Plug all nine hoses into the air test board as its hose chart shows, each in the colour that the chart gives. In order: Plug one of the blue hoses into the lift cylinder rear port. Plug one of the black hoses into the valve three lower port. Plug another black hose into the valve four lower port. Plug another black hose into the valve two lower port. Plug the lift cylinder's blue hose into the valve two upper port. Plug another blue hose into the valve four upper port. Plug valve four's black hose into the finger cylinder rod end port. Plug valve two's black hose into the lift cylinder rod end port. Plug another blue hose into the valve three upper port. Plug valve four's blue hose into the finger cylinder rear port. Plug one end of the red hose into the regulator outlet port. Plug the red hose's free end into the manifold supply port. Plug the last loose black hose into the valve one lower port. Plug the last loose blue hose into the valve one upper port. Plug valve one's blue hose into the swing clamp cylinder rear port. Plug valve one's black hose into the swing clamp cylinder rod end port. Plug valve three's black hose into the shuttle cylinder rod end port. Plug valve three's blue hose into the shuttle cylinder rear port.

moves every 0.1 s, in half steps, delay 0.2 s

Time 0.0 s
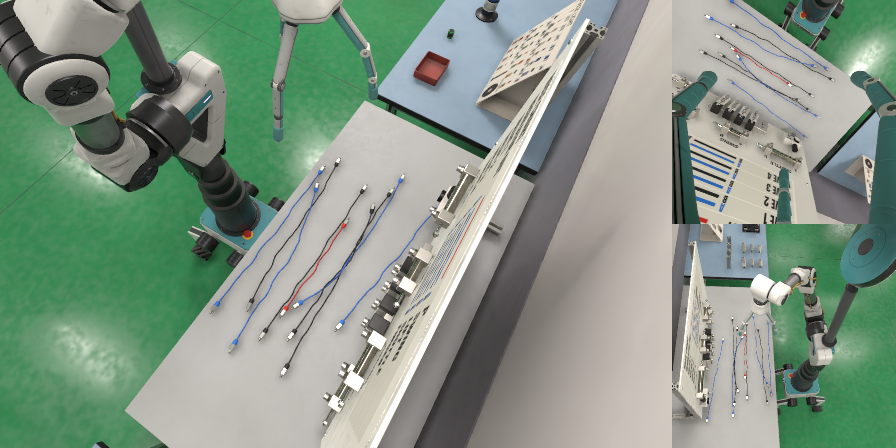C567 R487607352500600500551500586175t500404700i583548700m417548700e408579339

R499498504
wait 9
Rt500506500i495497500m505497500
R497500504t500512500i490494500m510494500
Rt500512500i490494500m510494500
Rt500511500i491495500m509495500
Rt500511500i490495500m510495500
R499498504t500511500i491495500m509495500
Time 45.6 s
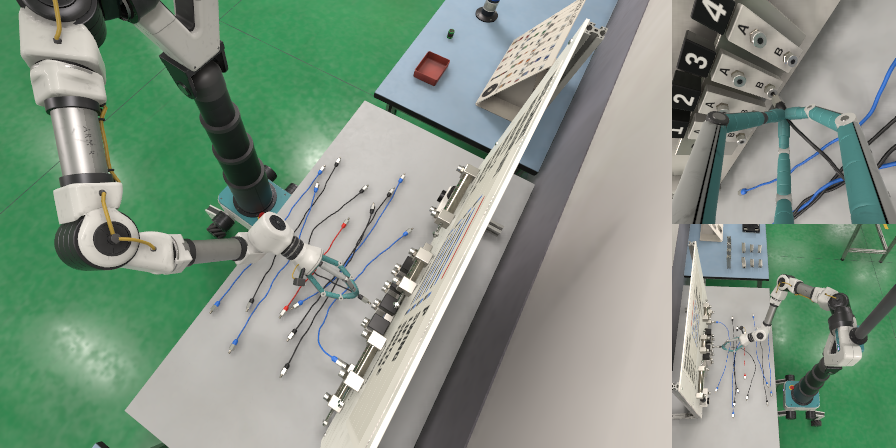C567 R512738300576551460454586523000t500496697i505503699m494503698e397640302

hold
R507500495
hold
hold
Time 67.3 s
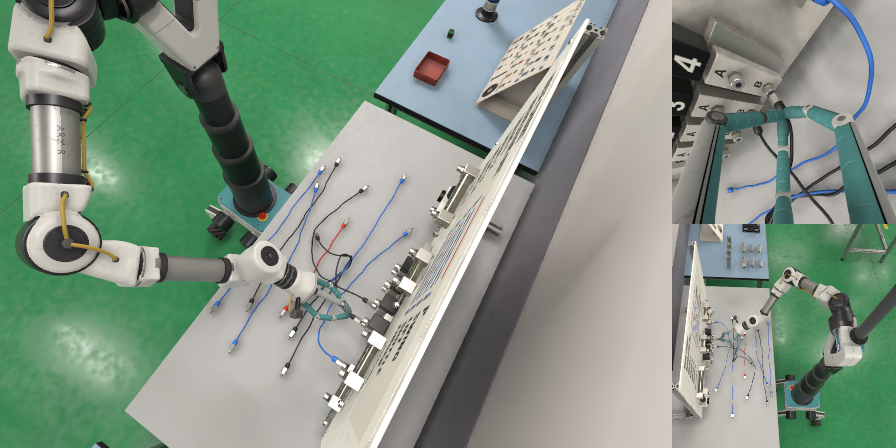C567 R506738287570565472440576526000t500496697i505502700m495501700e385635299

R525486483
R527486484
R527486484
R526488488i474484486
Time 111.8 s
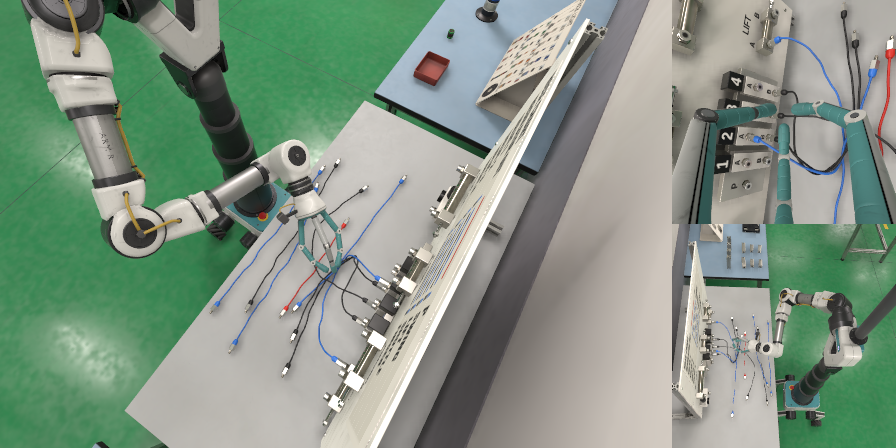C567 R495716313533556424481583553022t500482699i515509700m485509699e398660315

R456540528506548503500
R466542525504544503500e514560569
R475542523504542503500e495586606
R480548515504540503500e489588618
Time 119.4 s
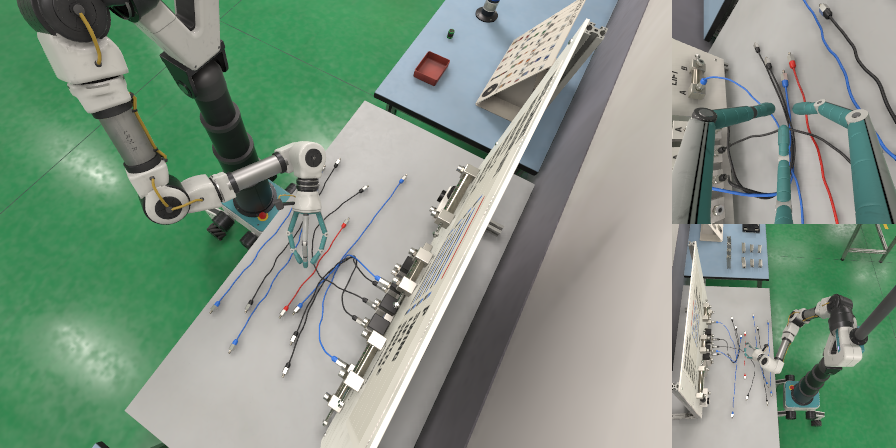C567 R478737322498563422500578563028t500479699i517510700m482510700e397684344

R504474474522466513500
R498474469522464515500
R495474465524462516500
R491474462524462514500
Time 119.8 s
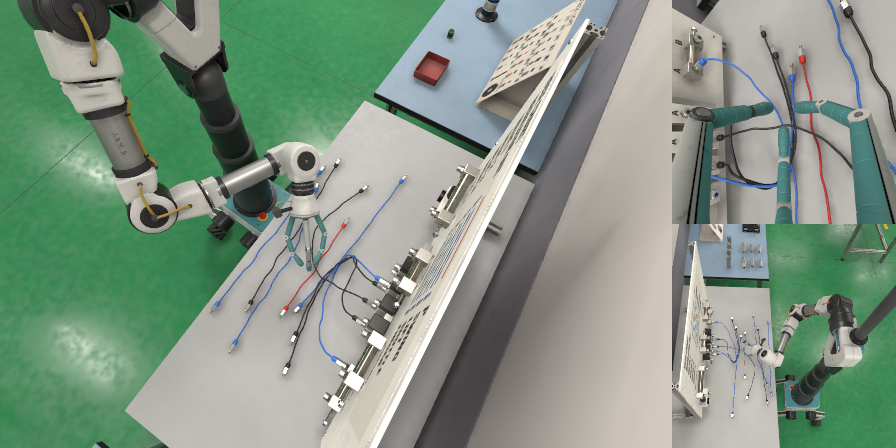C567 R480734319506571430485570569031t500478699i519511700m481511700e393680337

R490474460524462514500
R486476460524462514500
R482476457524462516500
R480478455524462514500
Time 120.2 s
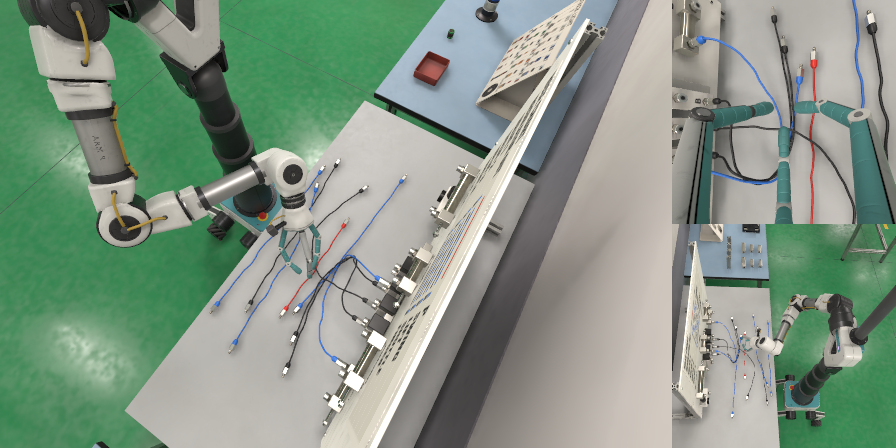C567 R479731313514580442464558573031t500478699i519511700m481511700e385673326

R478478454524462514500
R478482454524462514500
R478486454524462514500
R478492456524462516500
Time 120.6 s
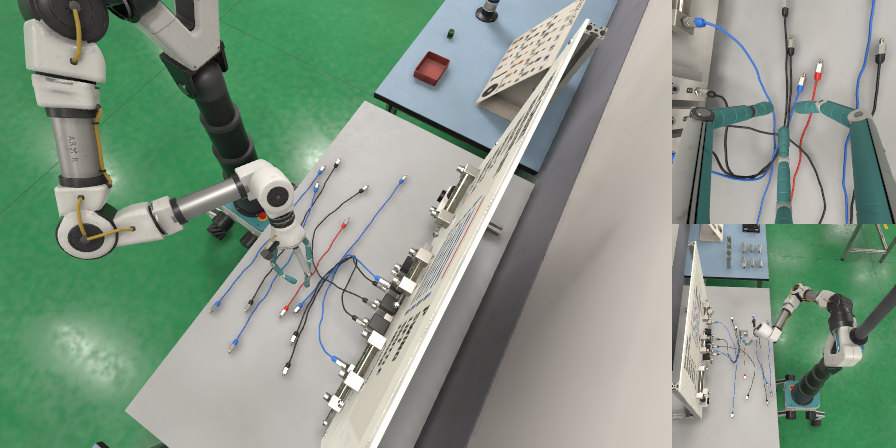C567 R476728306518589457444545570031t500478699i519511700m481511700e376662316

R478498456524462514500
R480504459524462514500
R481516461524464514500
R487530466522466513500
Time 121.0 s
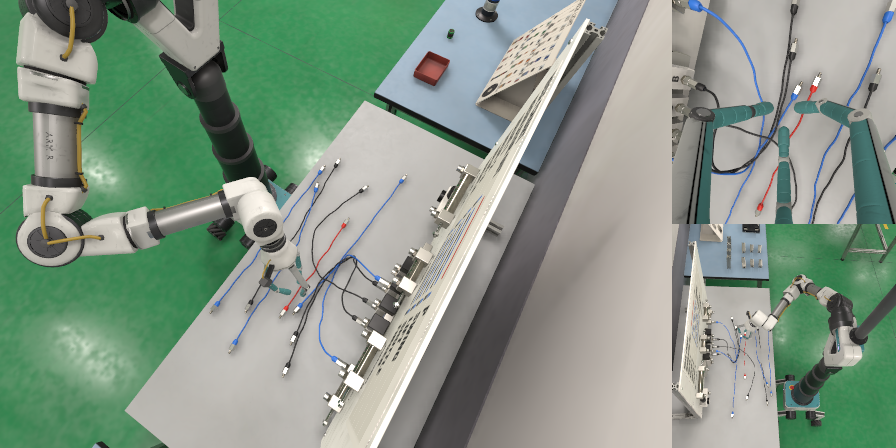C567 R472728300518595474426530561031t500478699i519511700m481511700e370652309

R492544471521468511500
R495556479517474509500
R500560486511482506500
R501552494
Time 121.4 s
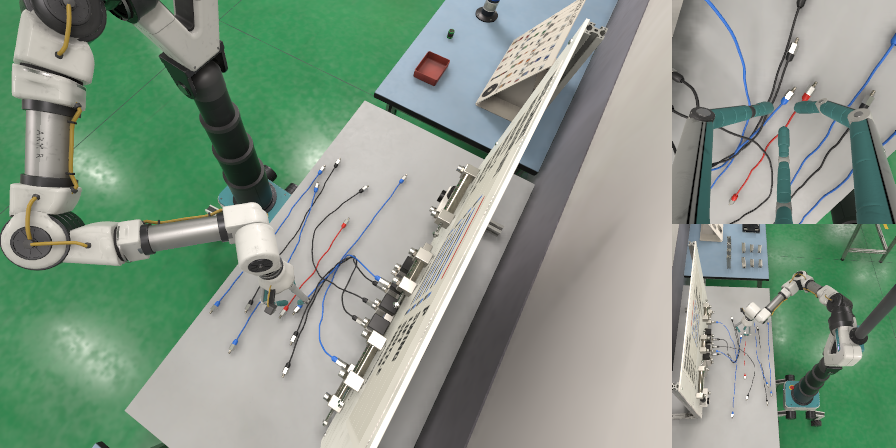C567 R470734295514598489414518548031t500478699i519511700m481511700e369646306

R502538498502496502500
hold
hold
hold
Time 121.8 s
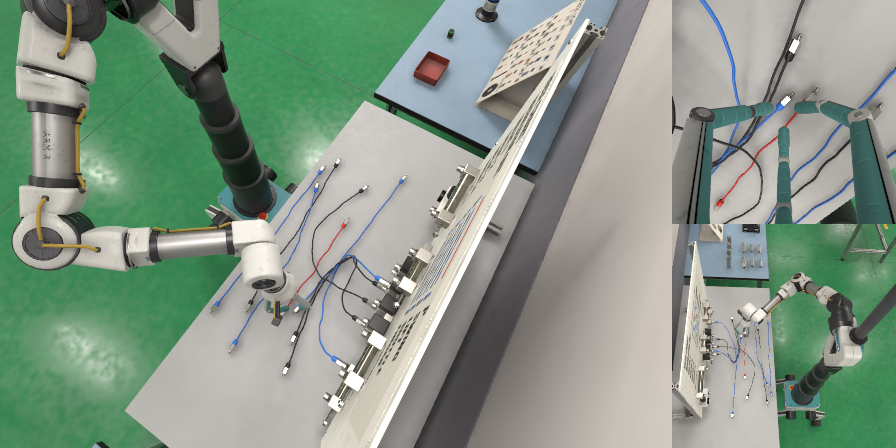C567 R470742294513599494411514543031t500478699i519511700m481511700e372648307

hold
R502510502
R504524503
R506540501500502500500
R508548501
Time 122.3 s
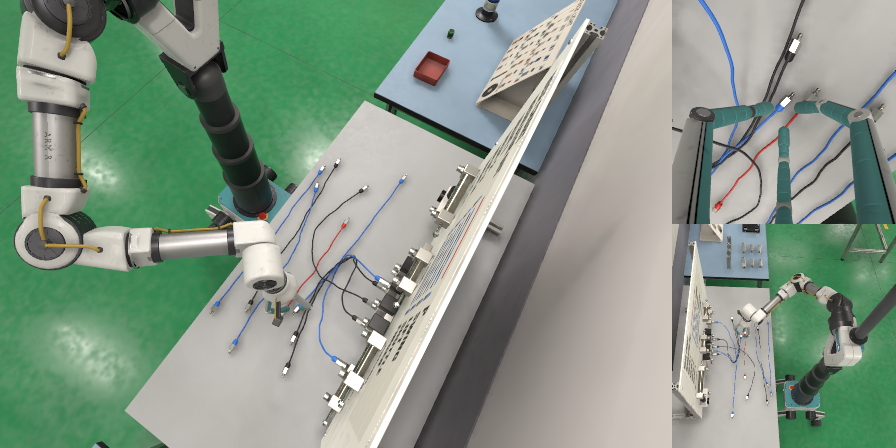C567 R470743294513599494411514543031t500478699i519511700m481511700e372649307

R506548501
R504540503
R500530502
R500520502
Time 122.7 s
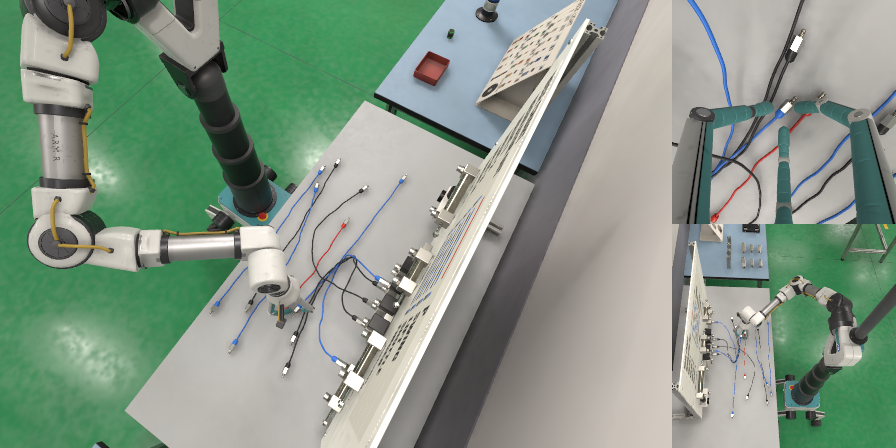C567 R471751293512599494411514544031t500478699i519511700m481511700e375652309

R499512504
R500508502t500503500i498499500m502499500
Rt500503499i495497499m505498499
R500506502t500507498i489494497m510494497
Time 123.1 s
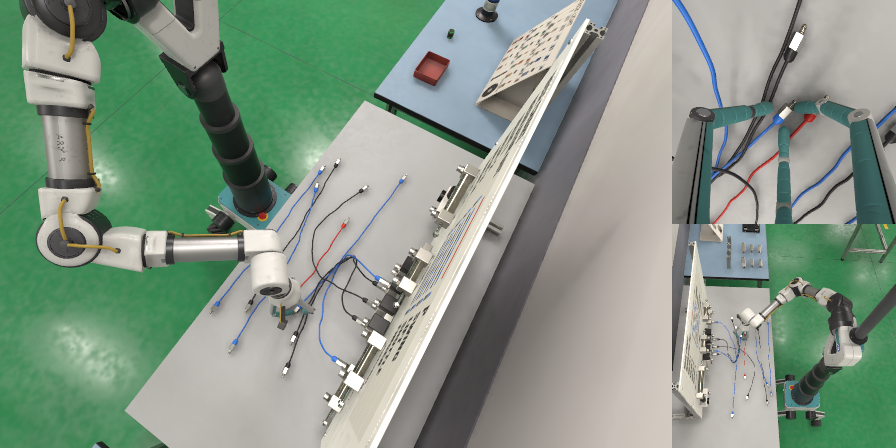C567 R471755293512599494411514544031t500478699i519511700m481511700e376654310

Rt500512496i484491494m516491494
Rt500511497i486492495m514492495
Rt500497502i506503503m493504503
Rt500497501i503501502m495501503
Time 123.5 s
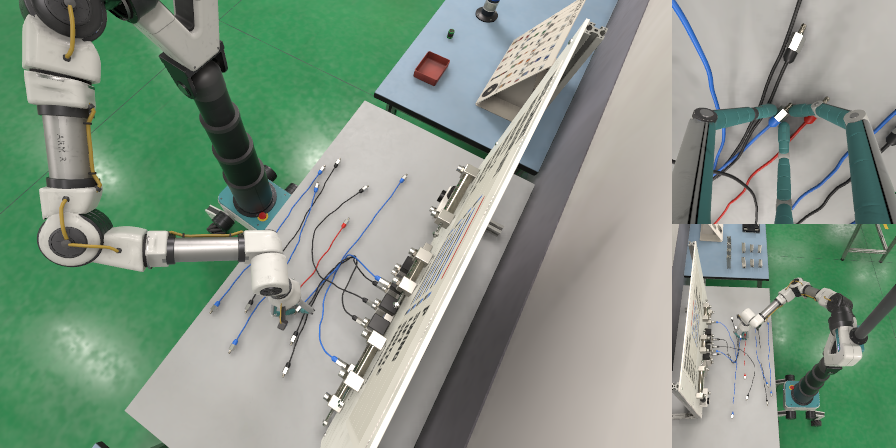C567 R471756293512599494411514544015t500484698i511507697m490506697e376655310

Rt500503499i496497499m502497500
Rt500511496i488493496m512492496
Rt500513496i486491495m514491495
Ri487492495m512492495
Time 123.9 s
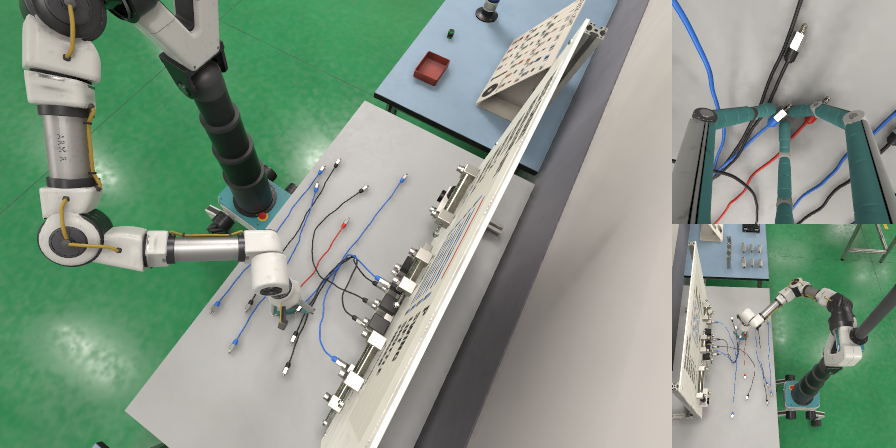C567 R471756293513599494411514544016t500482699i511507698m490507698e376655310

hold
hold
R499492504
R501480504
R508468501
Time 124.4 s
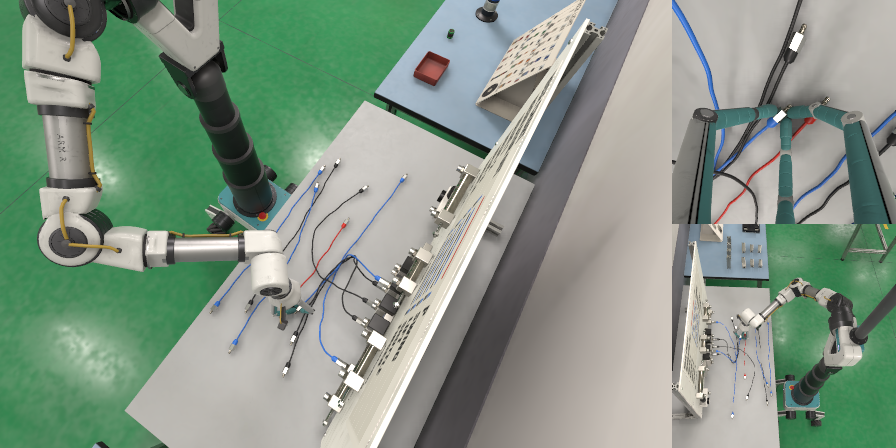C567 R471756293513599494411514544010t500484698i509506697m495506697e376655310

R519460497
R542466488t500508498i494495498m507492497
R565478481t500503500i494499499m506497498
R582488475t500494504i505505504m495503504
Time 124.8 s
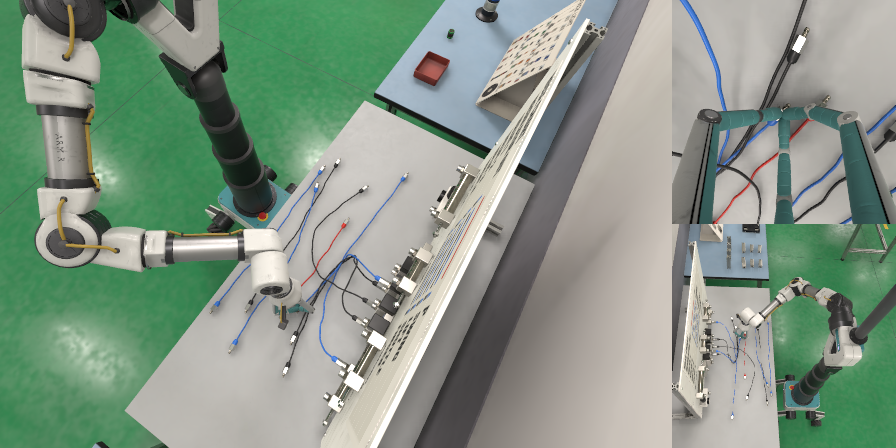C567 R473753293513599494411514544000t500492696i505501695m496502696e376653309

R576494479t500497503i501503503m499501503
R550496487t500500502
Rt500504500i497499501m504498500
Rt500504500i497498500m504498500
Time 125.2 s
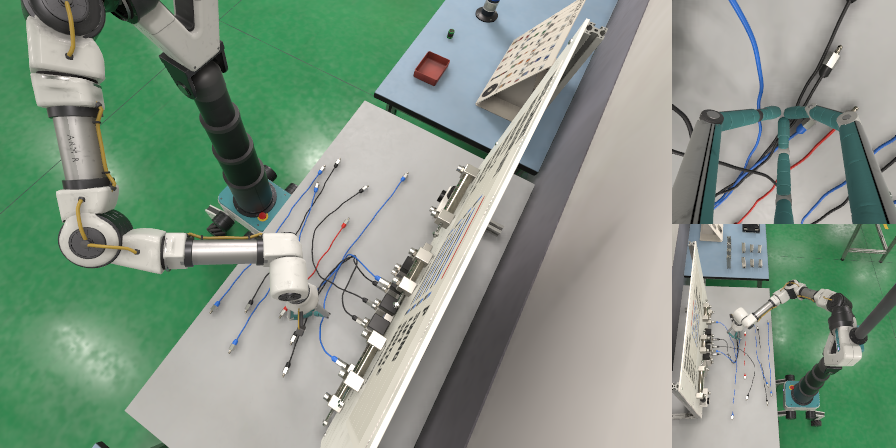C567 R484750289512599494411513544006t500488699i507504699m493504699e388654310

Rt500504500i496498500m504498500
Rt500504500i495497500m505498500
R514496498t500505500m506497499
R536496491t500506500i494497499
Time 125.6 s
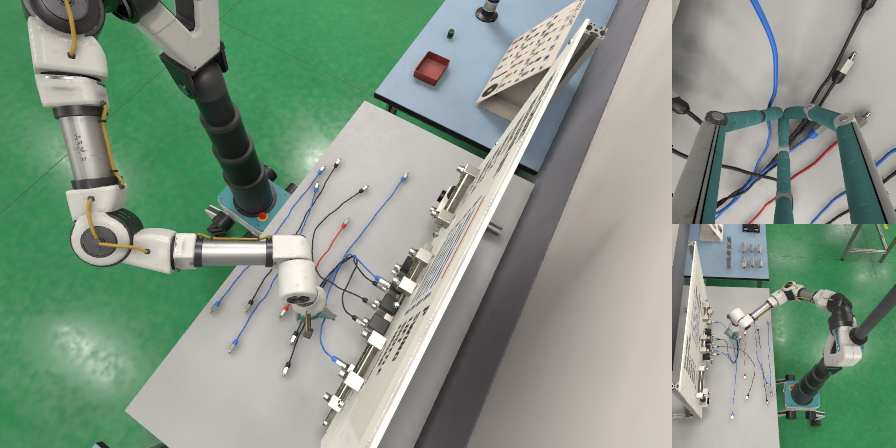C567 R487750288512599494411514544000t500492699i506503700m495502700e391655310

R561496483t500507499i493497498
R574500476t500508499
R572506480t500507497i490494496m510494496
R555512484t500512494i483490492m517490492
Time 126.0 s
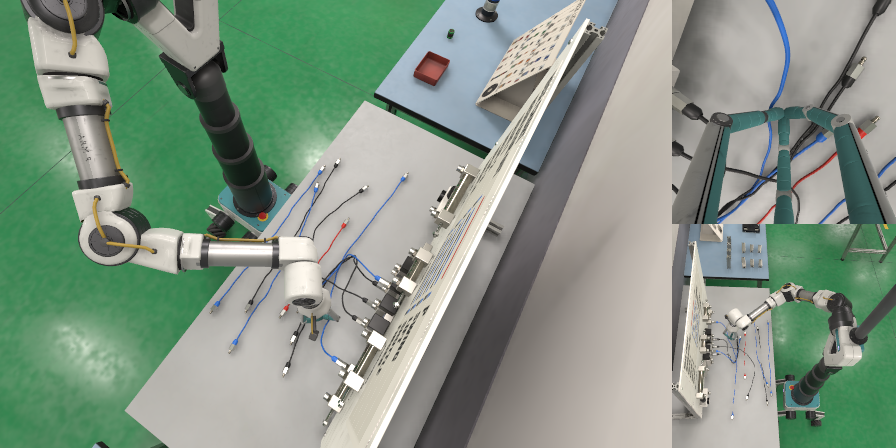C567 R491750286512599494411514544000t500494701i505503701m495503701e396655311

R536518491t500517492i477486488m523486488
R519522495i478486489
R508522499
R502518502
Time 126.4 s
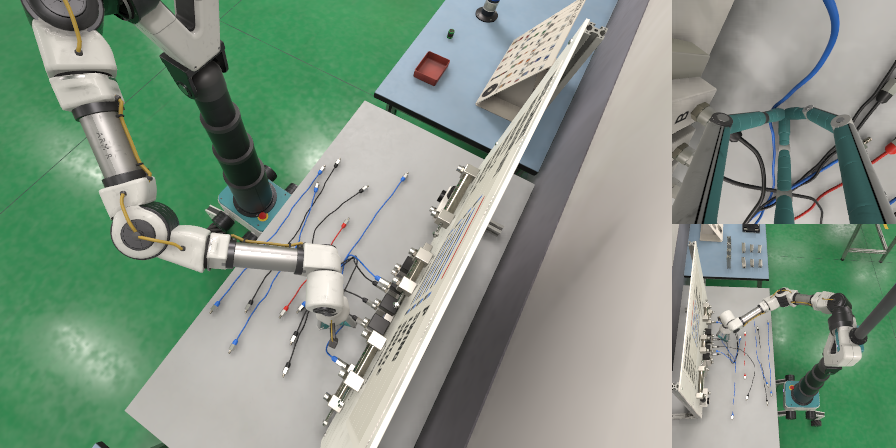C567 R502752283512599494411513544000t500496700i504503701m496503701e408655314

R499510504t500511495i484490491m517490491
Rt500495498i500499496m500499496
Rt500480500i516508499m484508499
Rt500478501i519511500m481511500
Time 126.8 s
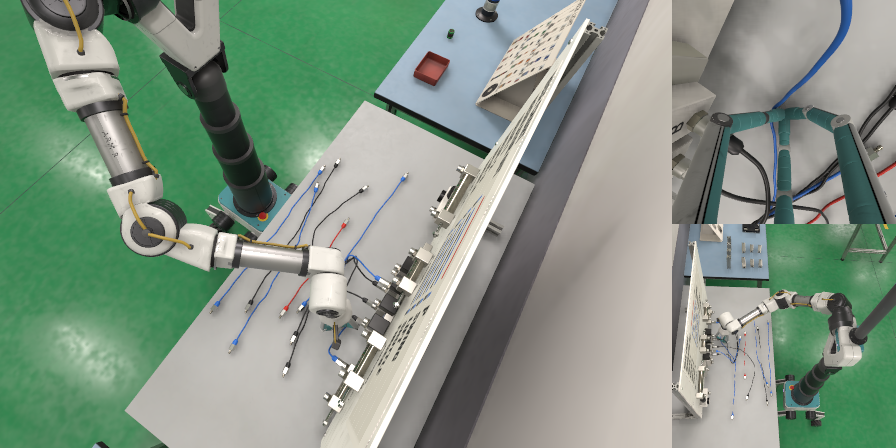C567 R503755282512599494411514544000t500496700i504503701m496503701e410656316

R500498502t500479501
Rt500488500i510506501m489507501
Rt500492500i507504501m493505501
Rt500496500m494505500
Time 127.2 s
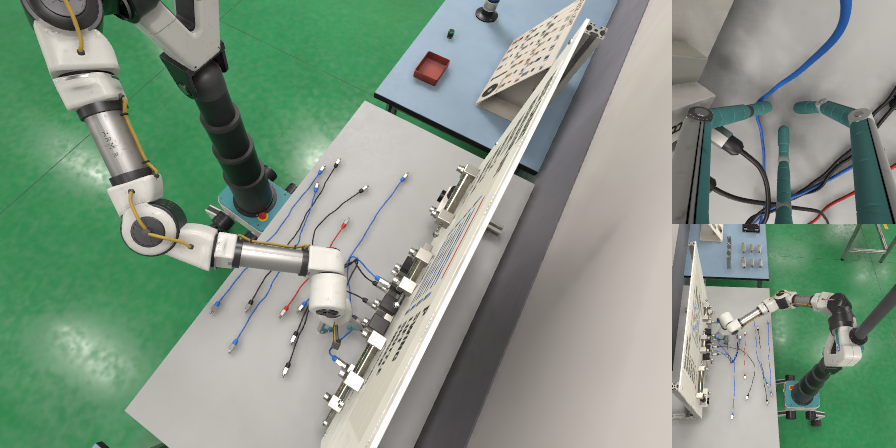C567 R503756282513599494411514544035t500473699i520511699m480511699e410656316

Rt500499500i505503500m495504500
R497500504t500501501i504503501
Rt500502501m497502501
Rt500503500m498501501
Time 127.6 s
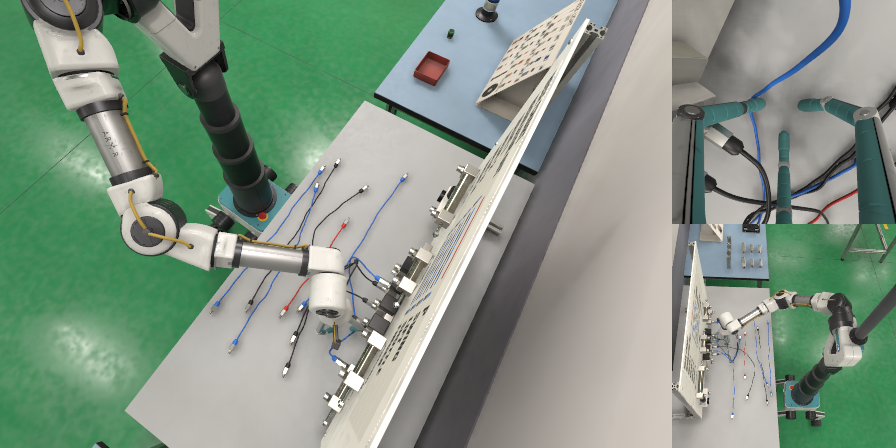C567 R503755282513599494411514544047t500467699i524513699m475515699e410656316

Rt500503500m499500501
Ri501502501m500500501
Rt500502500m501500501
Ri500502501
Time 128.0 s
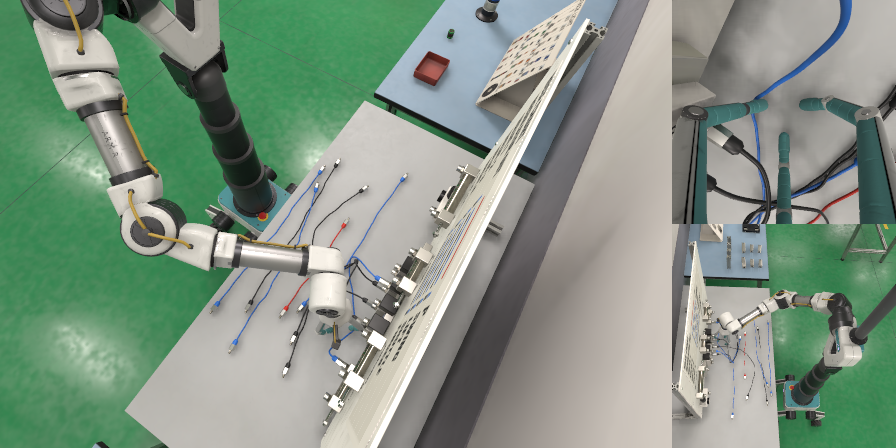C567 R503755282513599494411514544046t500471700i525514699m474515699e410656316

R498500502m501499501
Rm502499501
R498498502t500504500i496499500m504498500
R498490502t500505500i491495500m508495500
R497480504t500505500i490494499m506497499
R493462505t500505500i495497499m506497499
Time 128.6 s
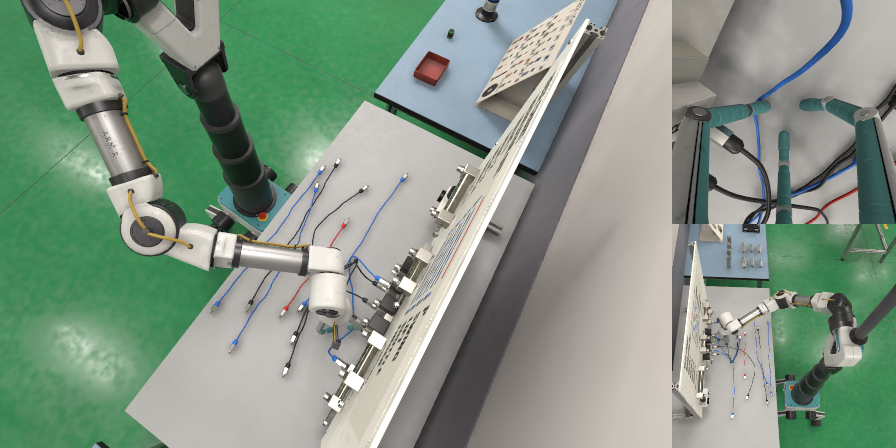C567 R503755282513599494411514544040t500476699i524514700m476514700e410656316

R482452512t500501500i499499499m502499499
R461456521t500504499i494496498m507495498
R437470533t500502500i499499500m502498500
R417486543t500504499i497498499m503498499
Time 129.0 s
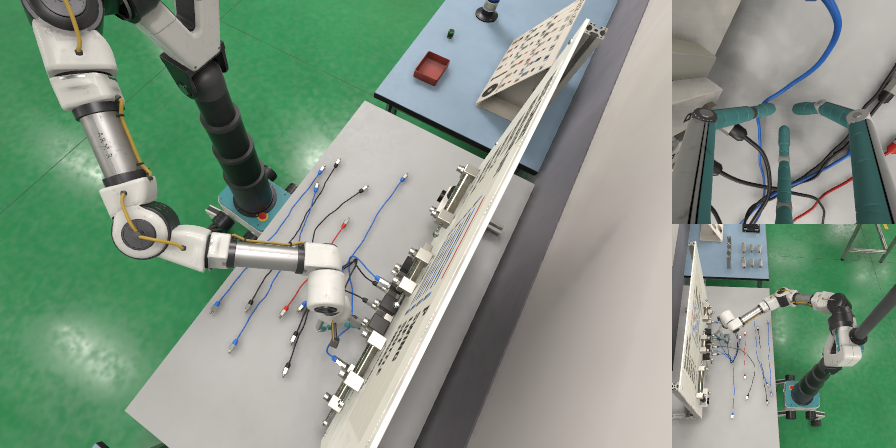C567 R501750283513599494411514544026t500480699i516510699m483510699e407655314

R402496551t500499500i502501501m498501501
R395502554t500502500i498499500m503499500
R393502555t500506499i492495498m508495498
R393504557t500511497i486492495m515492495
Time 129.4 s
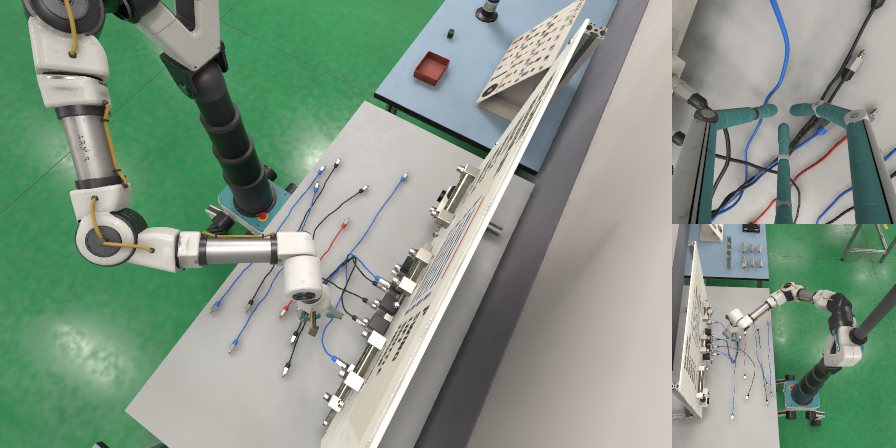C567 R488748290513599493411514544020t500483699i514508699m486508699e393655310

R395500556t500497501i504502501m496502501
R403490555500502500500
R422472553498504500500
R456448552494510497500i503502501m497502501
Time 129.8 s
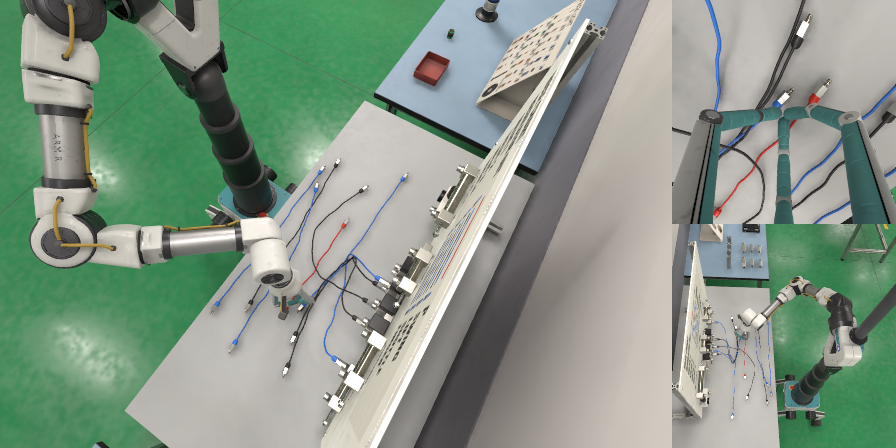C567 R470749299513599493411514544010t500487698i509505697m491505698e375653309

R495428550491516495500
R540418544485526490500
R572416537480532487500
R591420529476538486500
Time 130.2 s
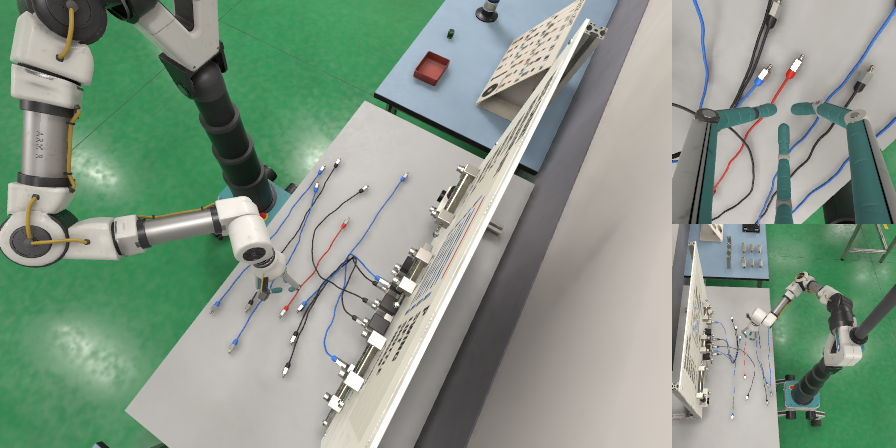C567 R464740306515598489415518549021t500483700i515508699m485508699e365649308

R598424522474540486500
R597428514474540484500
R592432509474540484500
R584438504474540484500
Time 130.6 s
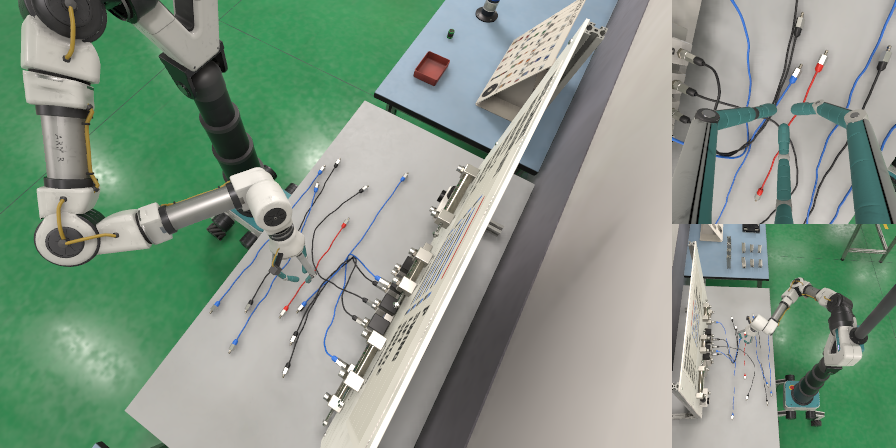C567 R479727309518595473428532562022t500483700i515508699m485508699e375655310

R578444503474540484500
R571452500472538484500
R563462501472538484500
R555476500472538484500
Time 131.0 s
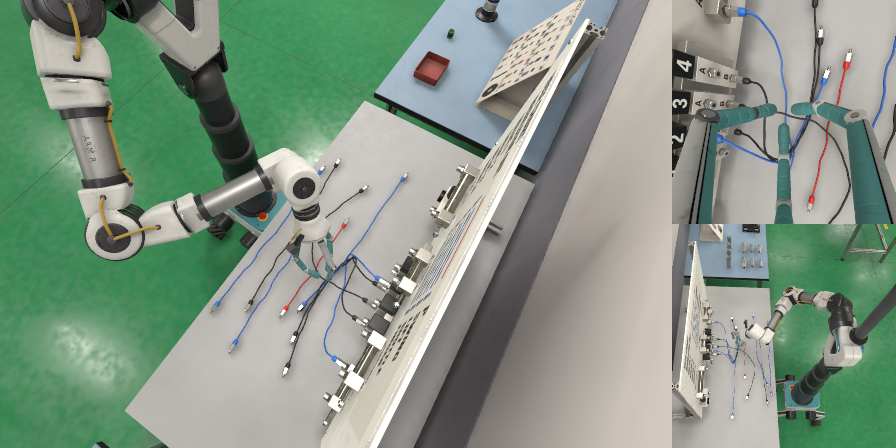C567 R493717308518588456447547571022t500483700i515508699m485508699e391661315

R548492501474540484500
R542510500474540484500
R538532501474540484500
R532558503472538484500
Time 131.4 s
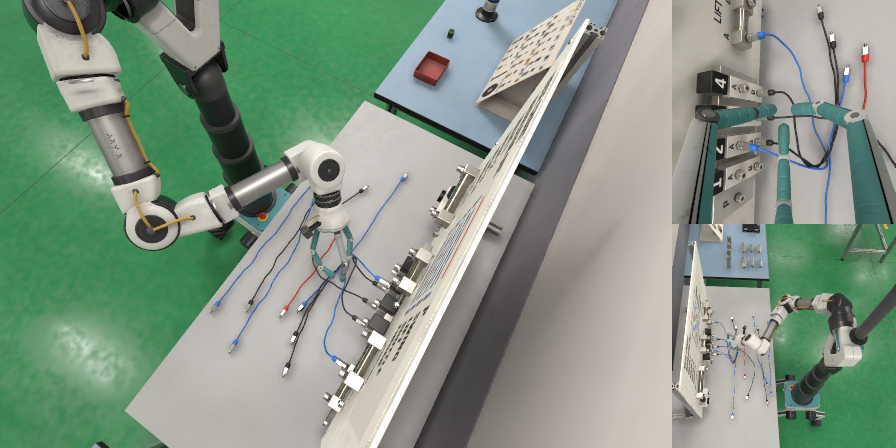C567 R501714307513579440468561573022t500483700i515508699m485508699e405666322

R528582504474536484500
R521602505476532486500
R517610507479528489500
R511606506485520492500
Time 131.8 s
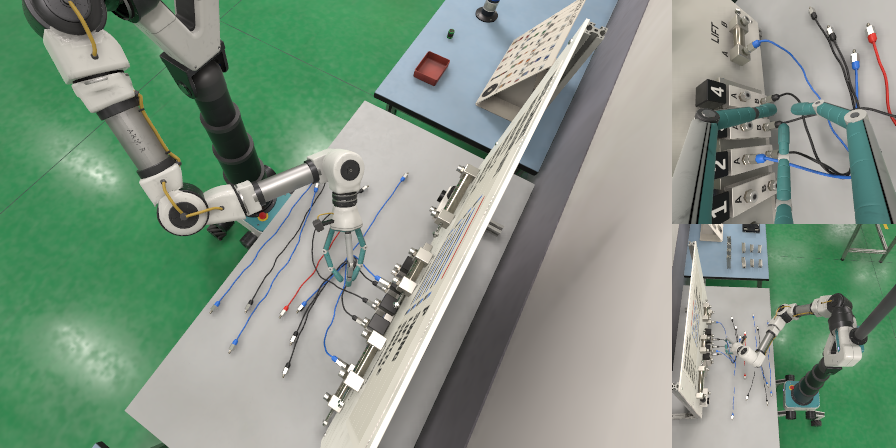C567 R506723305504568427489573567022t500483700i515508699m485508699e415671332

R508590503491512493500
R504564501
R500542500
R500522502
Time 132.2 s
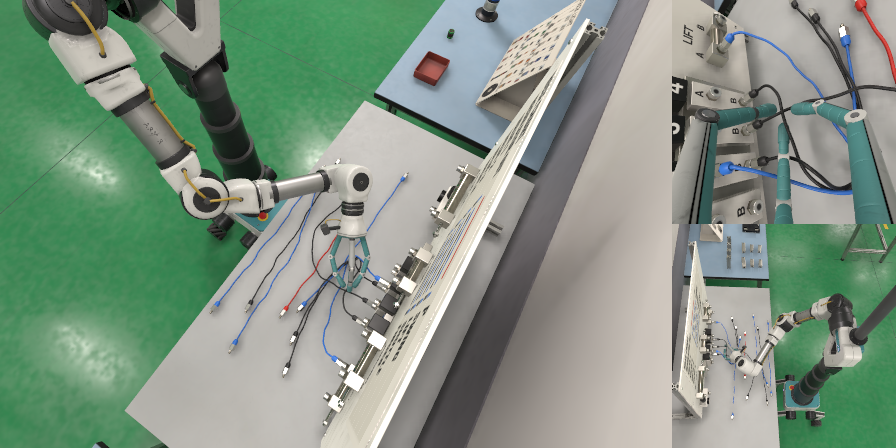C567 R508739305498562421501579562021t500483700i515508699m486507699e423675343

Rm500504500
hold
Rm501506501
R498500502500500502500m501507501
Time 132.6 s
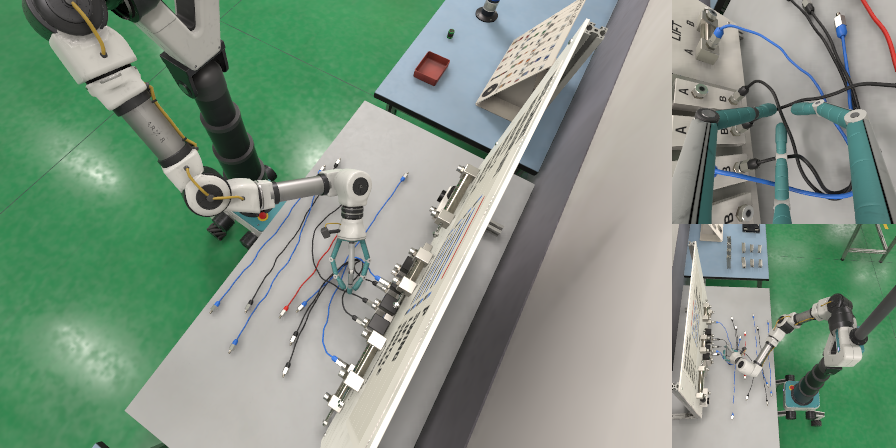C567 R509743305499561421502579561021t500483700i515508699m484505699e423676345

Rm501507501
Rm502507500
R497494504m502508500
R497482504
R495464503
R489446505500500502500m502506500
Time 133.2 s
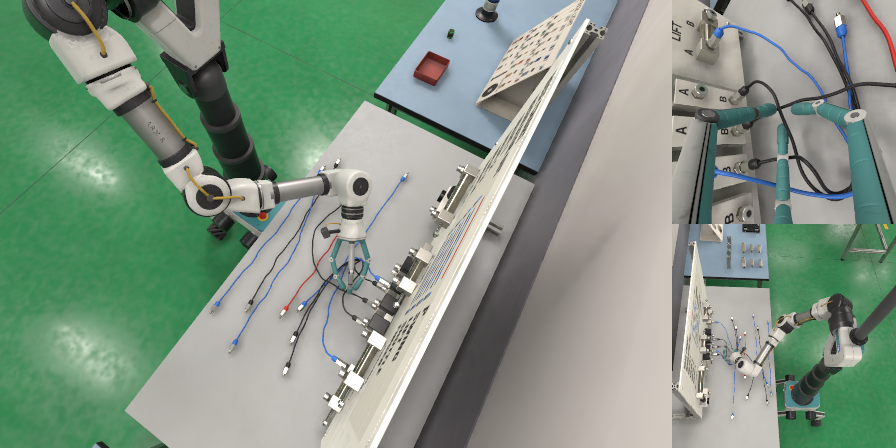C567 R508743305499562421502579561022t500483700i515508699m484508699e423676345

R473440506500502502500
R450444511500504502500m501501500
R427460514m500497500
R415476514500506502500m499495500
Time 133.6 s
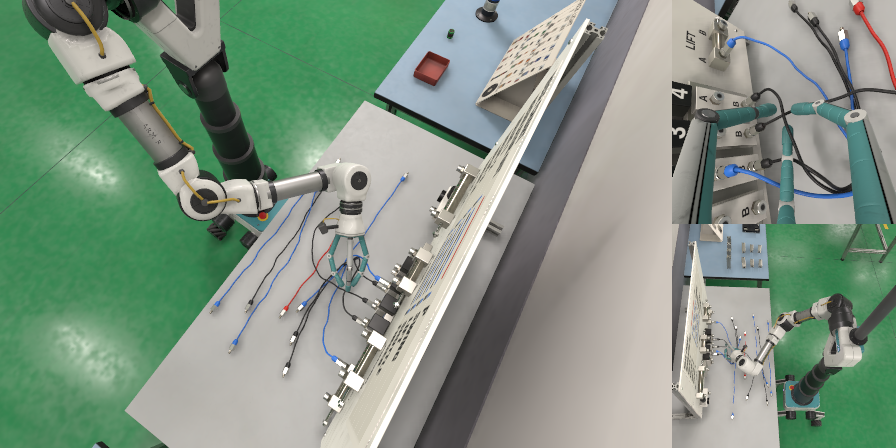C567 R506735306498562421502579562024t500483700i515508699m486514699e421675343

R415500514m499495500
R421520513498506502500
R429536514m503498499
R433542515498504502500m506499498
